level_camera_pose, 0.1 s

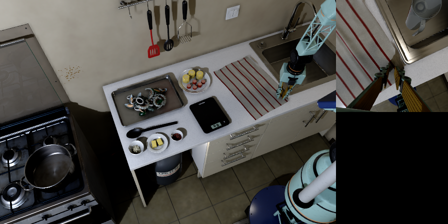R 655 1455 1063, 0 100 0, 98 0 -22, 20. Base. Camera 1537, -3 84 55, 100 3 0
R664864516500600500598500478020 B500500500

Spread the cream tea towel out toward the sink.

R670864514500600500598500478020
